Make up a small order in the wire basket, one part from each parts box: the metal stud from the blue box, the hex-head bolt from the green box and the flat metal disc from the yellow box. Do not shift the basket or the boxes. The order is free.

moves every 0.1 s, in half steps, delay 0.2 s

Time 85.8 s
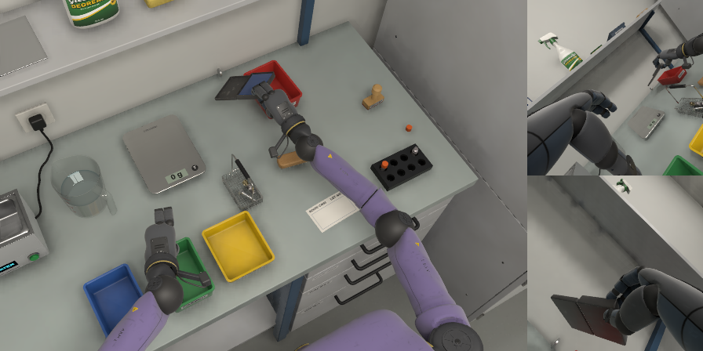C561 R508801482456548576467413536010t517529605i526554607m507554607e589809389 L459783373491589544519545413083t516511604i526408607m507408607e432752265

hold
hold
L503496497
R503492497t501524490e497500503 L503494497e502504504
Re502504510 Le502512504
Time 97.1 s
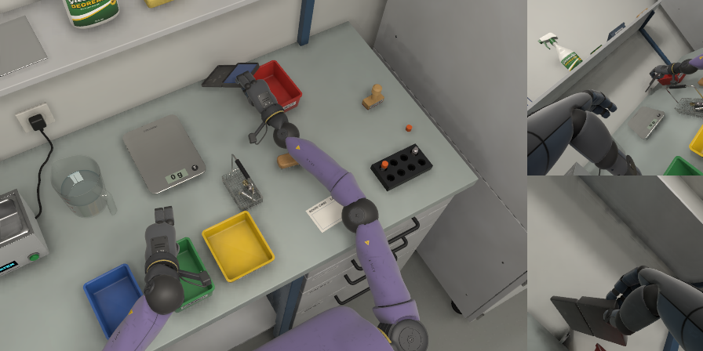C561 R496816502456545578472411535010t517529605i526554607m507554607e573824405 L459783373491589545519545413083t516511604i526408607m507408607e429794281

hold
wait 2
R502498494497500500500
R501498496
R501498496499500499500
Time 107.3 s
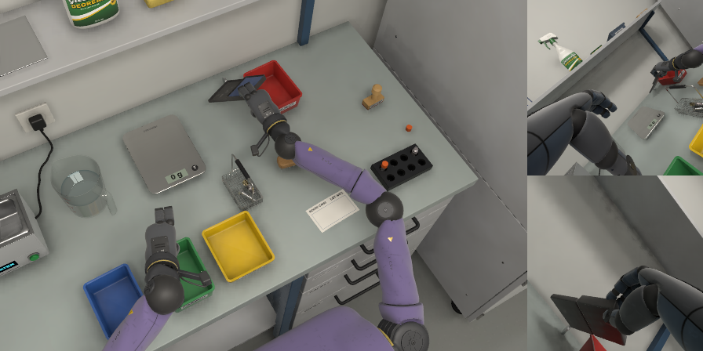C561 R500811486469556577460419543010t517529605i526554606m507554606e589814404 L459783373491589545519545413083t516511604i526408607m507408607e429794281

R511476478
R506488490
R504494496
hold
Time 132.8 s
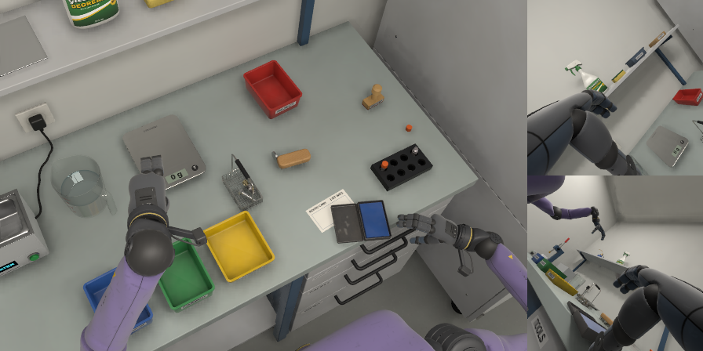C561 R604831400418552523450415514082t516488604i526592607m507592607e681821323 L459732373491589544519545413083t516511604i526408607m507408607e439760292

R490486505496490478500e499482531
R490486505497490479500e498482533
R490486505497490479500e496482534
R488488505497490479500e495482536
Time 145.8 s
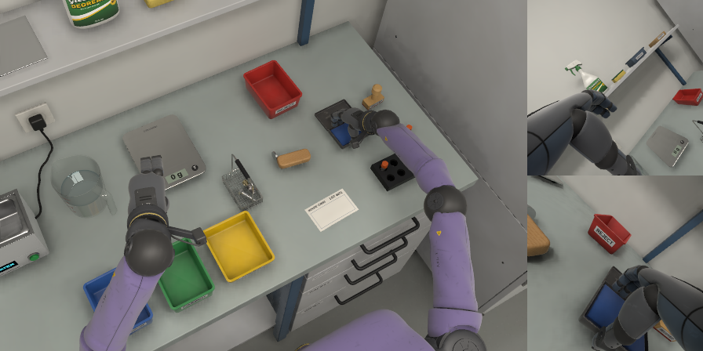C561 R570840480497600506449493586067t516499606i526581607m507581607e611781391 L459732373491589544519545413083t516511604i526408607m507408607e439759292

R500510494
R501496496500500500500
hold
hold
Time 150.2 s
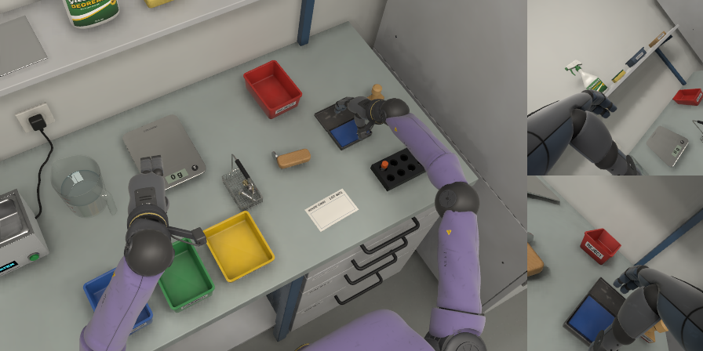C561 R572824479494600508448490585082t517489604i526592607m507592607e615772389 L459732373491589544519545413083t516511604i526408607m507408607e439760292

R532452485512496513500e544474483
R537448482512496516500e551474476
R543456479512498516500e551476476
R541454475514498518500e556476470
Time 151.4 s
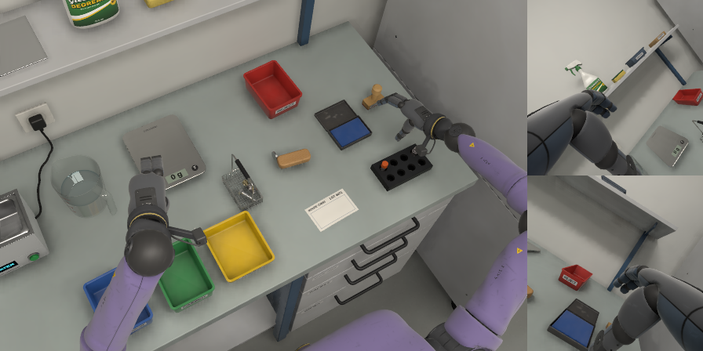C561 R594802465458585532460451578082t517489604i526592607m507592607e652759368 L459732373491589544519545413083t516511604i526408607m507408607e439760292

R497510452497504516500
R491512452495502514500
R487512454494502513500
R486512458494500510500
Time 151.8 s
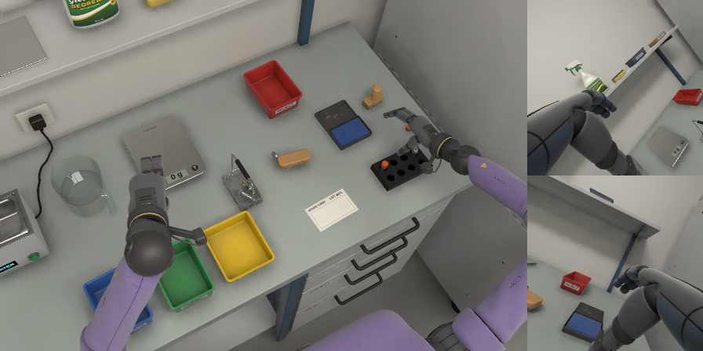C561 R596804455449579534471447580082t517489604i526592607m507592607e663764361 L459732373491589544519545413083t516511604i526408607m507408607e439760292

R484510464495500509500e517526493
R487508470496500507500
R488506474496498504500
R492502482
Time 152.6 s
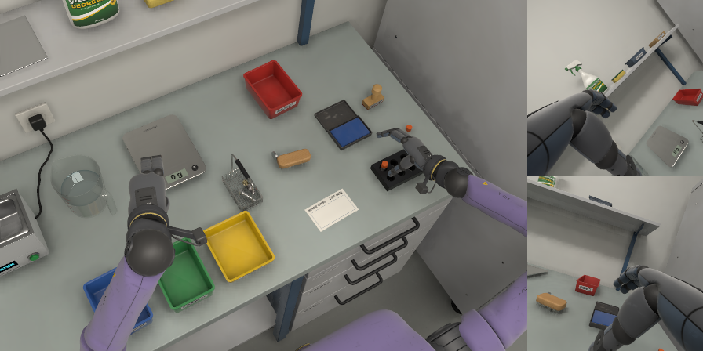C561 R590809444441575529477449583082t517489604i526592607m507592607e669771357 L459732373491589544519545413083t516511604i526408607m507408607e439760292

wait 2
R505498497500502500500
R510498498500506503500
R511498499500508503500
R513498501500510503500
R516500500500512503500
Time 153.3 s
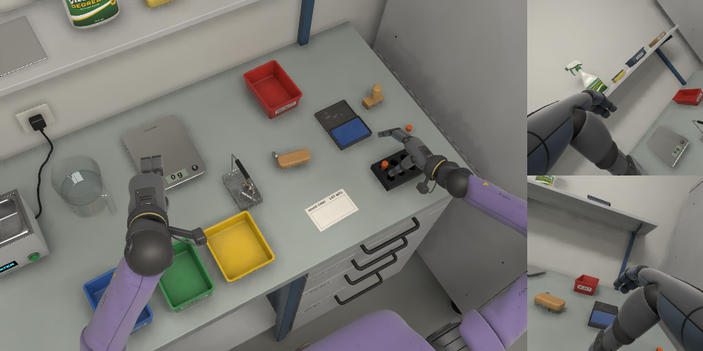C561 R591809444441574530479449583082t517489604i526592607m507592607e670772357 L459732373491589544519545413083t516511604i526408607m507408607e439760292

R516500500500514506500
R513502501500516506500e513544498
R508504499499516507500e510548501
R501506499498514506500
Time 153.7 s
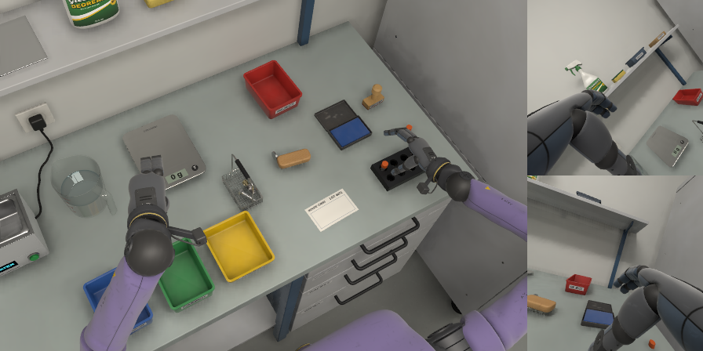C561 R594809445441573535488449585082t517489604i526592607m507592607e672777355 L459732373491589544519545413083t516511604i526408607m507408607e439760292

R494506498498514506500e501544508
R488504495498514506500e497552513
R480502493498510506500e494554516 Le500502503
R471500490499508504500
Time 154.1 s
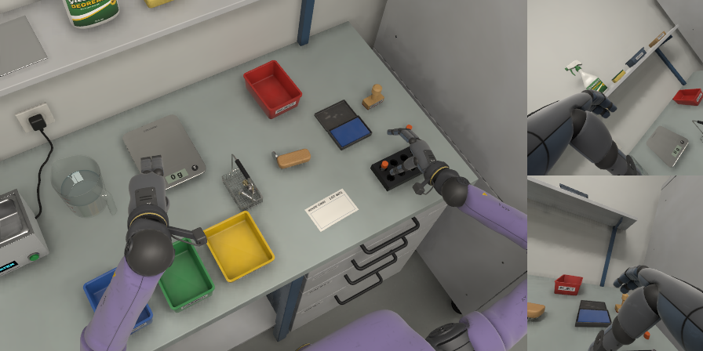C561 R595811446442571541500450587082t517489604i526592607m507592607e674786356 L459732373491589544519545413083t516511604i526408607m507408607e439760292

R461496490499506504500
R458498490497506503500
R455490487499504501500e476534530
R455486484500502500500e474524530
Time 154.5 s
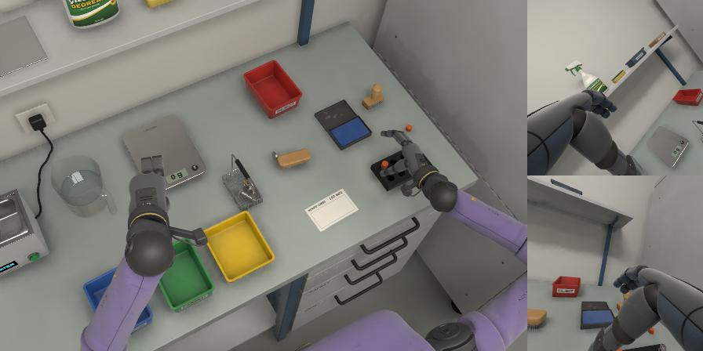C561 R589812445442569543508452587082t517489604i526592607m507592607e672795359 L459732373491589544519545413083t516511604i526408607m507408607e439760292

R457482486e475520528
R458484484e472520529
R462484485501500499500e475514526
R469486486e477508523
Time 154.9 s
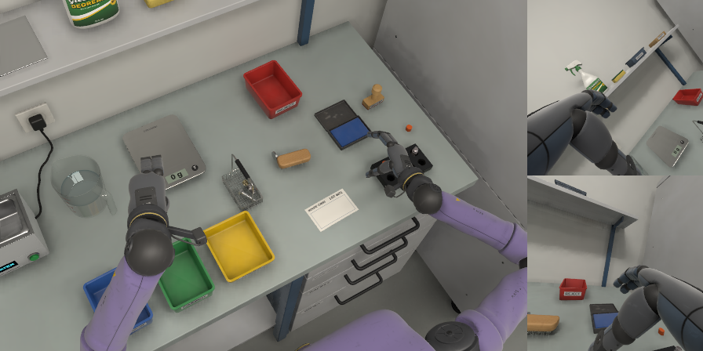C561 R579810443443569544510453587082t517489604i526592607m507592607e667801365 L459732373491589544519545413083t516511604i526408607m507408607e439760292

R477486487501500499500e481504518
R482488490501500499500e485504514
R488490492
hold
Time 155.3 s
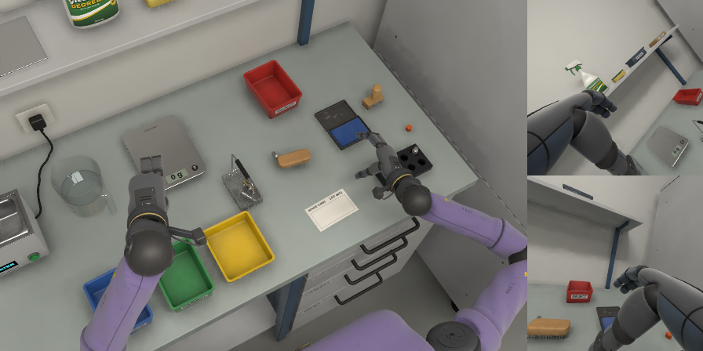C561 R572807440444570544509452587082t517489604i526592607m507592607e663802369 L459732373491589544519545413083t516511604i526408607m507408607e439760292

hold
hold
hold
hold
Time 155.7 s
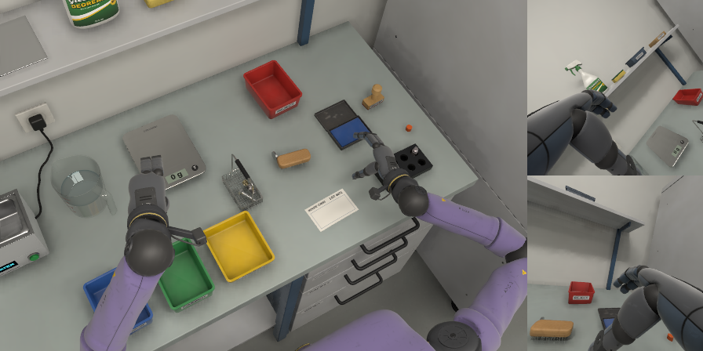C561 R570806440444570545509452587082t517489604i526592607m507592607e662803370 L459732373491589544519545413083t516511604i526408607m507408607e439760292

hold
hold
R500498500
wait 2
R480502504496504499500t500504501i500498500m500498500
R458508514490510499500t500516501i500488500m500488500
R435512525484518500500
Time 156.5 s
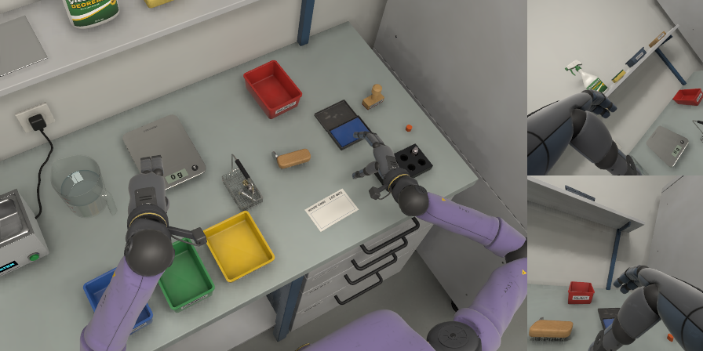C561 R570806440444570545509452587082t517489604i526592607m507592607e662803370 L459732373491589544519545413083t516511604i526408607m507408607e439760292

R418514532480526498500t500513500i500489500m500489500e382530570
R406514534474532496500t500512500i500489500m500489500
R404512536471534496500t500508500i500488500m500488500
R404510536470534498500t500508500i500488500m500488500
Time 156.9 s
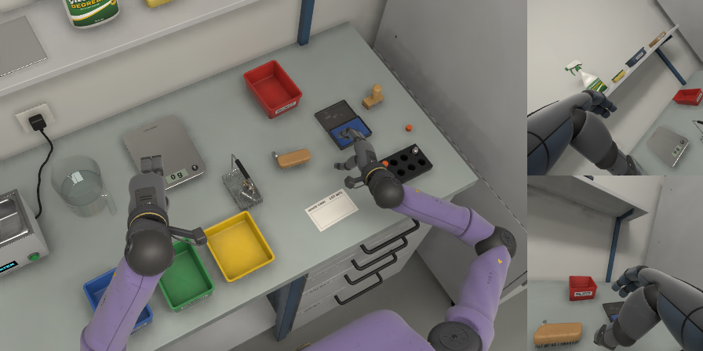C561 R557810446450575543520462590060t517505606i526581607m507581607e644809382 L459732373491589544519545413083t516511604i526408607m507408607e439760292

R409512534470534498500t500505500i500493500m500493500
R420516530476530497500i500495500m500495500
R431520527479526497500t500502500i500496500m500496500
R441524525480522498500t500503499i500495499m500497499
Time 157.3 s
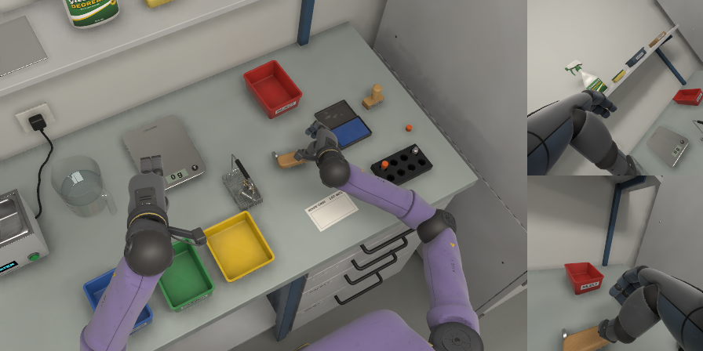C561 R537813454462586535542483589038t517514606i526568607m507568607e611809391 L459732373491589544519545413083t516511604i526408607m507408607e439760292

R450536520483520498500t500501500i500498500m500498500
R459548517484520500500t500504499i500496499m500498499
R475548510490514499500t500499500i500501500m500501500
R493540502496506499500i500501500m500501500
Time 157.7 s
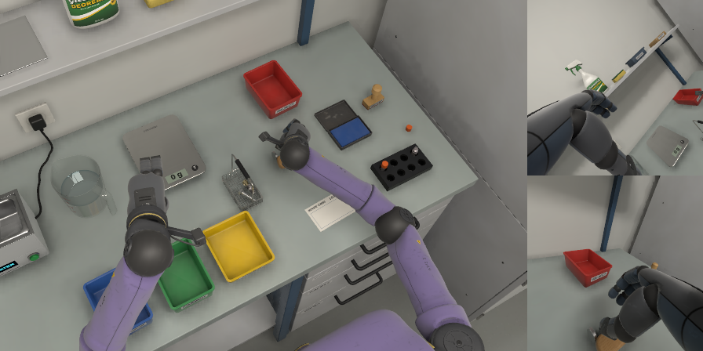C561 R523820459469591526557496582031t517517605i526564606m507564606e586804389 L459732373491589544519545413083t516511604i526408607m507408607e439760292

R503526500
R504512498
hold
R503498497
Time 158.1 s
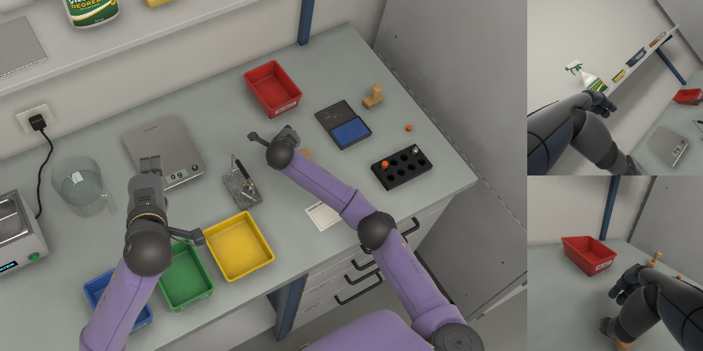C561 R519829461471593523562500578032t517517605i526564606m507564606e577804386 L459732373491589544519545413083t516511604i526408607m507408607e439760292

hold
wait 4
R505496497
hold
hold
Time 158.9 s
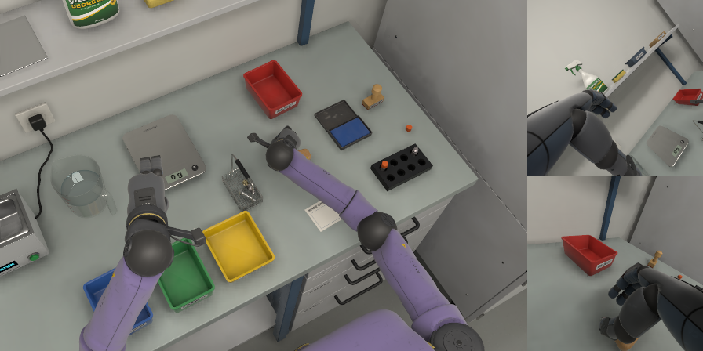C561 R519830461471593523562500578032t517516605i526564606m507564606e578804386 L459732373491589544519545413083t516511604i526408607m507408607e439760292

hold
R501504496497498497500
R501510493493498493500
R501516493494498492500
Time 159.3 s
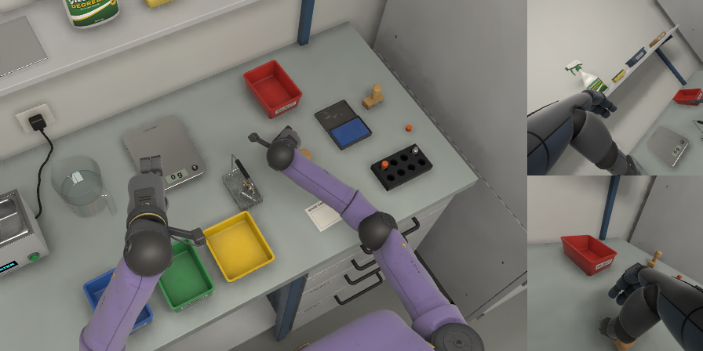C561 R520830461471593523562500578032t517516605i526564606m507564606e578805386 L459732373491589544519545413083t516511604i526408607m507408607e439760292

R501520493494496492500
R502524494
R504522496
R503520497
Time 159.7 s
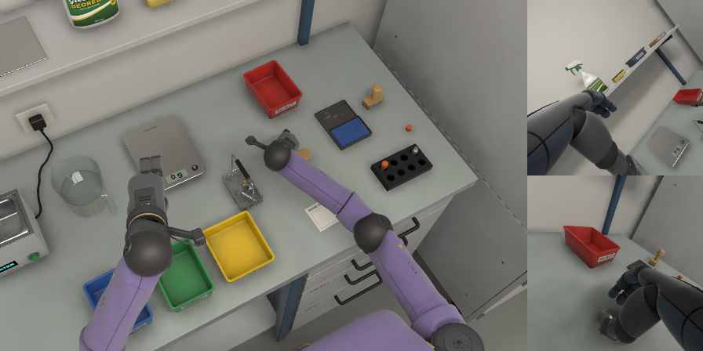C561 R519834460476596518560500580032t517516605i526564606m507564606e575804385 L459732373491589544519545413083t516511604i526408607m507408607e439760292

R503516497500500500500
R501512496e493496496
R503508497
hold
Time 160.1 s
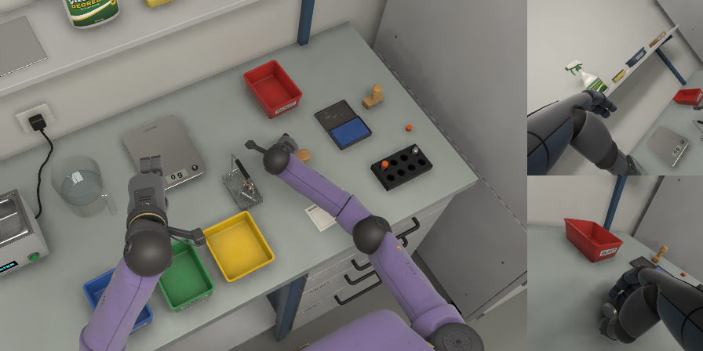C561 R519839460477596517560500580032t517516605i526564606m507564606e575807384 L459732373491589544519545413083t516511604i526408607m507408607e439760292

hold
hold
R504498496t500504500i500495500m500495500
hold
R504498496t500504500i500495500m500495500
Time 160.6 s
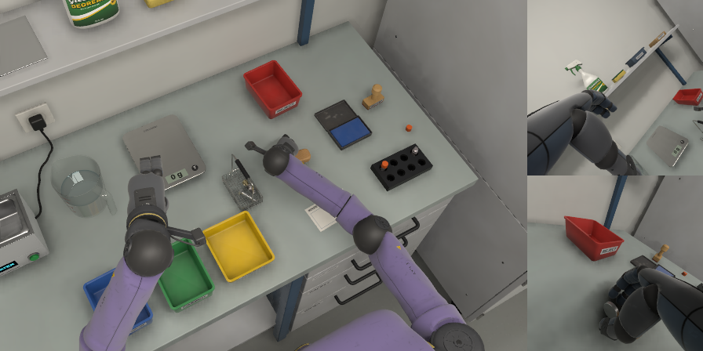C561 R519840460477596517560500580032t517516605i526564606m507564606e575806384 L459732373491589544519545413083t516511604i526408607m507408607e439760292

Rt500503500i500495500m500495500
Rt500503500i500495500m500495500
Rt500503500i500495500m500495500
Rt500503500i500495500m500495500
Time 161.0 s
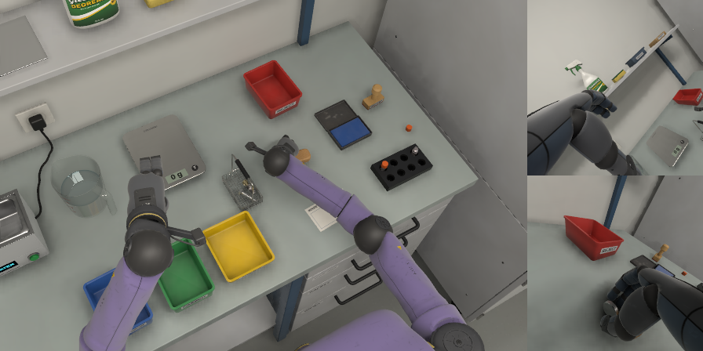C561 R520840460477596517560500580022t517520605i526558606m507558606e576807384 L459732373491589544519545413083t516511604i526408607m507408607e439760292

Rt500503500i500495500m500495500
Rt500503500i500495500m500495500
Rt500498500i500495500m500495500
Ri500495500m500495500
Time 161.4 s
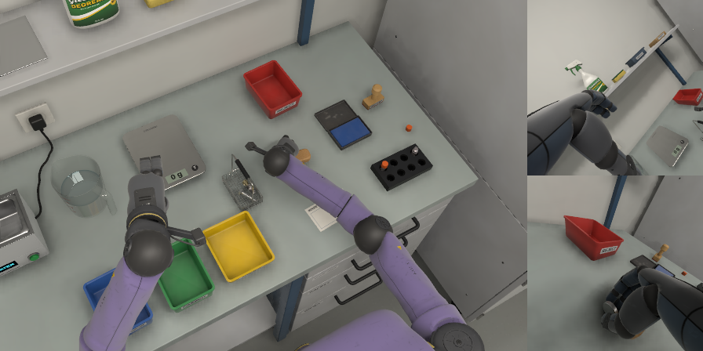C561 R520840460477596517560500580013t517523605i526552606m507552606e576807384 L459732373491589544519545413083t516511604i526408607m507408607e439760292

Ri500495500m500495500
Rt500505500i500498499m500500499
Rt501513498i500495497m500498499
Rt500505500i500499500m500499500
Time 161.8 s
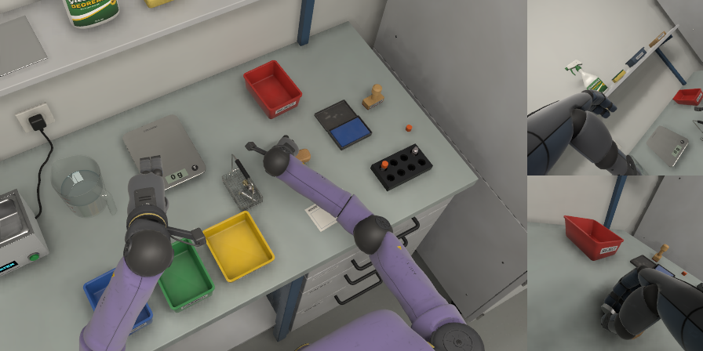C561 R520840460477596517560500580008t517522605i526546607m507546607e576807384 L459732373491589544519545413083t516511604i526408607m507408607e439760292

Rt500501500i500499500m500500501
Rt500506499i500494498m500497499
Rt501513496i500490495m500495497
R503496497t501516495i500489494m500494497
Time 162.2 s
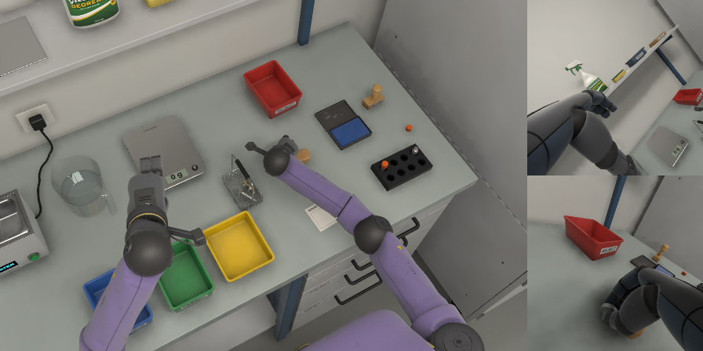C561 R520840460477596517560500580004t517526605i526546607m507546607e576807384 L459732373491589544519545413083t516511604i526408607m507408607e439760292

R501484499t501517494i500488494m500493497
R497468500
R494456500503498500500
R493450499507494501500
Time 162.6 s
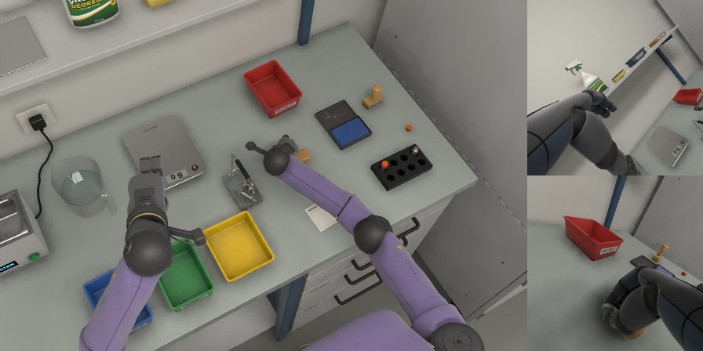C561 R519839460477596517560500580001t517528605i526544606m507544606e575806384 L459732373491589544519545413083t516511604i526408607m507408607e439760292

R488452487512486505500
R483456471516478509500
R479462463519472512500
R475468459521466519500
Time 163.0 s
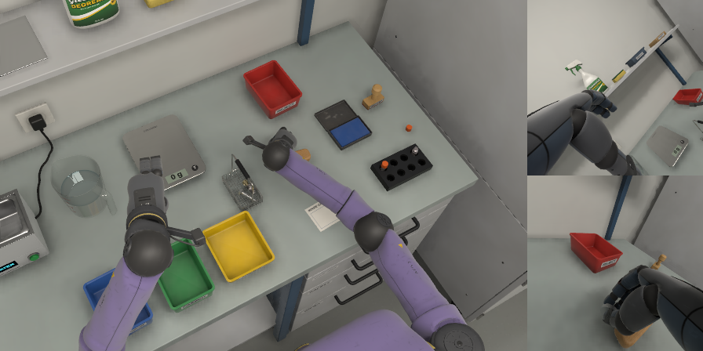C561 R517830459474594521556497583001t517528605i526544606m507544606e577803385 L459732373491589544519545413083t516511604i526408607m507408607e439760292

R472474454518460524500
R470480452513458528500e557530508
R472486454509460529500
R473496458506462529500
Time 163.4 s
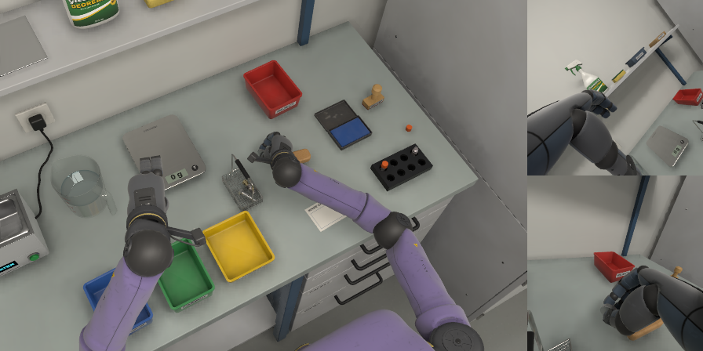C561 R511823451456586526534489593001t517528605i526544606m507544606e590810389 L459732373491589544519545413083t516511604i526408607m507408607e439760292

R474502466504466525500
R480508477503476518500
R489508488499486513500
R495506493499492507500
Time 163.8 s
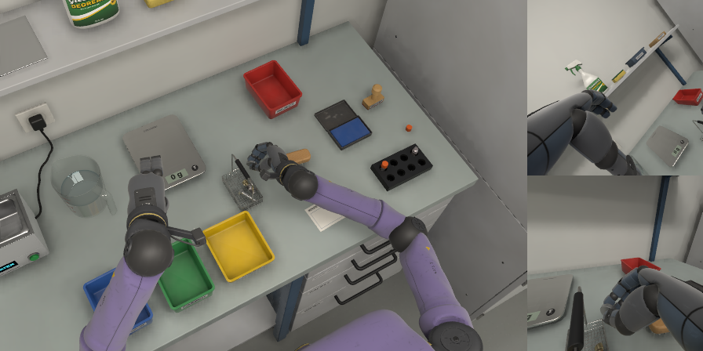C561 R504821442434573515509488599001t517528605i526544606m507544606e600817389 L459732373491589544519545413083t516511604i526408607m507408607e439760292

hold
hold
hold
hold
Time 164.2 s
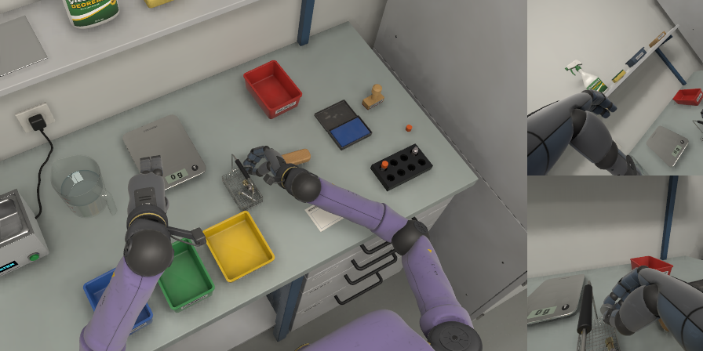C561 R502823441428569510503489599001t517528605i526544606m507544606e601820388 L459732373491589544519545413083t516511604i526408607m507408607e439760292

hold
hold
R499498499
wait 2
R503496497
hold
R494506495503494497500
R485518490504488493500
R481528486504488493500
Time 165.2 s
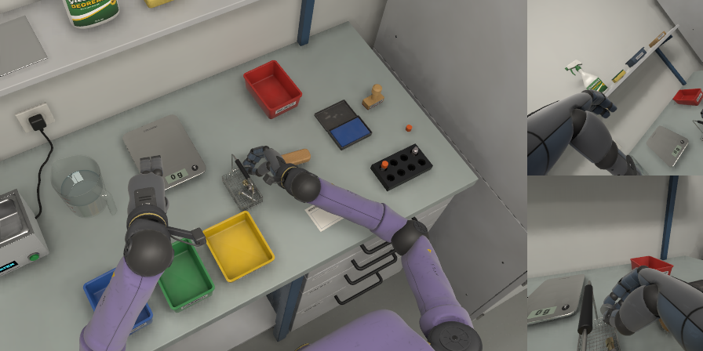C561 R502823441428569510503489599001t517528605i526544606m507544606e601820388 L459732373491589544519545413083t516511604i526408607m507408607e439760292

R481530486502490494500
R481532488
R481532488501498499500e483508495
R484528488
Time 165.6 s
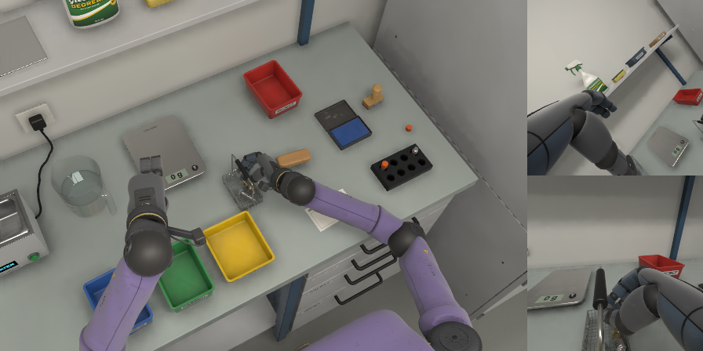C561 R498829438431573506494486599001t517528605i526544606m507544606e599821387 L459732373491589544519545413083t516511604i526408607m507408607e439760292

R490520491
R492516491
R493514493t501513496i500490495m500494497
Rt501506499i500496498m500498499
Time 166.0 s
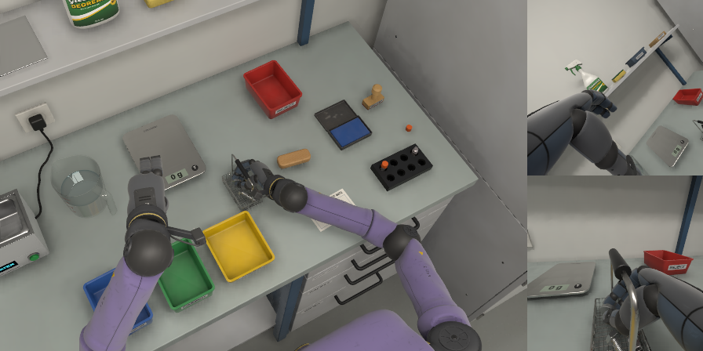C561 R494836437432573506493486599001t517528605i526544606m507544606e597823386 L459732373491589544519545413083t516511604i526408607m507408607e439760292

R500500497t500499500i500501500m500501500
Rt500497500i500503500m500503500
Rt500496500i500504500m500504500
hold
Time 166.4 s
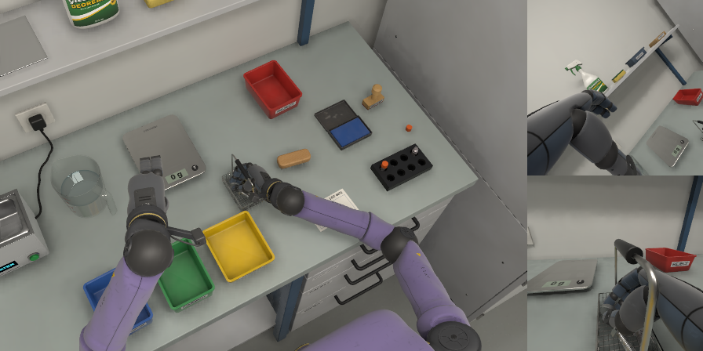C561 R492838436432573506493486599002t517527606i526545606m507545606e596824385 L459732373491589544519545413083t516511604i526408607m507408607e439760292

Rt500499500i500506500m500506500
Rt500503500
Ri500504500m500504500
hold
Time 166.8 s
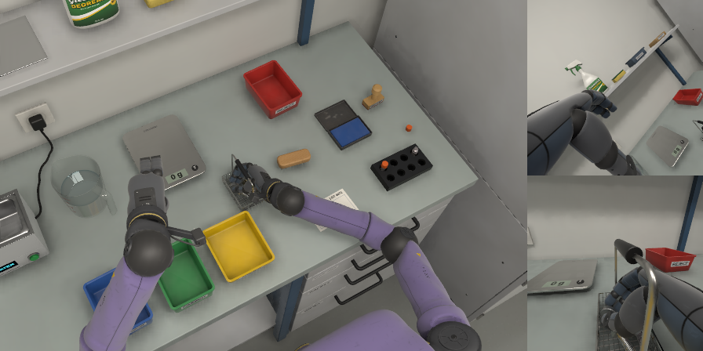C561 R492838436432573506493486599010t517523606i526549606m507549606e596824385 L459732373491589544519545413083t516511604i526408607m507408607e439760292

hold
R509484502
R516472506
R519464506
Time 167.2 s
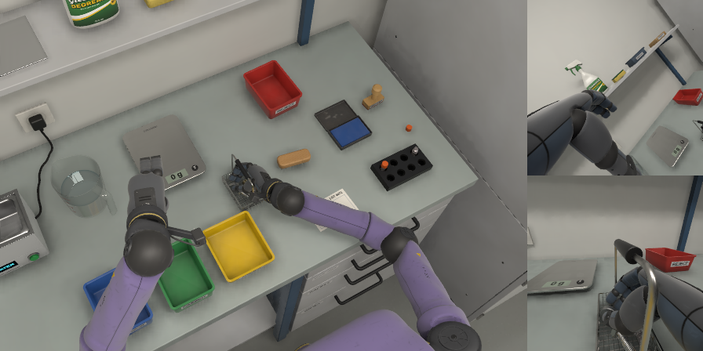C561 R493838436432573506493486599011t517526606i526553606m507553606e596824385 L459732373491589544519545413083t516511604i526408607m507408607e439760292

R519462506
R523456510
R528452511501502499500t500495500i500506500m500506500
R535448509506508487500t500483500i500518500m500517500
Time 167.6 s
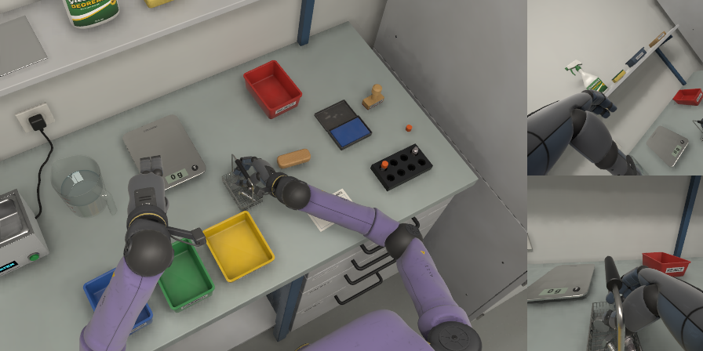C561 R496831438432573506493486599011t517526606i526553606m507553606e598822387 L459732373491589544519545413083t516511604i526408607m507408607e439760292

R542446507513514474500t500471500i500527500m500523501e505454512
R551444505519518466500t500469499i500532500m500531500e504448514
R564446503520522462500i500524499m500524499
R575446502520522459500t500487498i500515499m500515499
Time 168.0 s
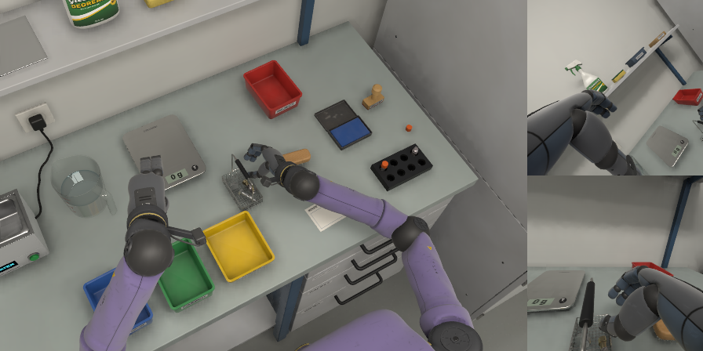C561 R503821440440579513497482598040t517513606i526568607m507568607e601815389 L459732373491589544519545413083t516511604i526408607m507408607e439760292

R584444502519520461500
R589446502512516471500
R587452502509510481500e547466504
R568462501504504490500e544476502
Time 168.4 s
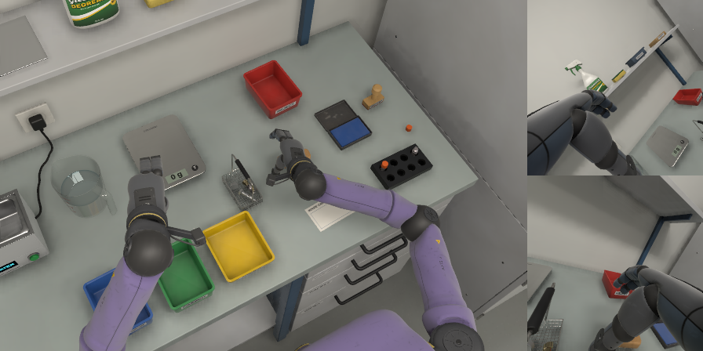C561 R520810442469589534505466594082t517490604i526592606m507592606e605805392 L459732373491589544519545413083t516511604i526408607m507408607e439760292

R545474500501502496500
R523486499
hold
hold
